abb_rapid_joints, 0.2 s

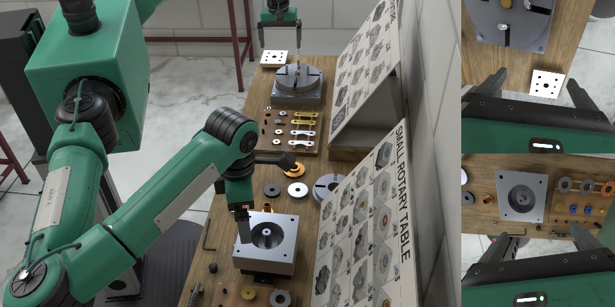R joints 88 90 -73 131 -80 101 -138, 378 -422 202, 0 0 -100, 0 -100 0, 110. L joints 90 65 -91 109 -90 89 -61, 540 363 117, 0 0 -100, -97 26 0, 110. Torso joints 631. Base. Camera 410 -1024 906, -5 74 -67, 99 -4 -12
T_ROB_R: MoveAbsJ [87.9,89.5,-73.0,130.7,-80.2,101.3,-137.8], vmax, fine, tool0;
T_ROB_R: g_MoveTo 110.0;
T_ROB_L: MoveAbsJ [90.0,65.2,-90.7,109.0,-90.4,89.4,-61.2], vmax, fine, tool0;
T_ROB_L: g_MoveTo 109.7;
Set_torso [630.6];
Set_base [0.0,0.0,0.0];

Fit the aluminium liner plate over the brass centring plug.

T_ROB_R: MoveAbsJ [87.9,89.5,-73.0,130.7,-80.2,101.3,-137.9], vmax, fine, tool0;
T_ROB_L: MoveAbsJ [88.5,70.0,-92.3,108.1,-92.1,86.7,-66.8], vmax, fine, tool0;
Set_base [0.2,-0.1,0.0];
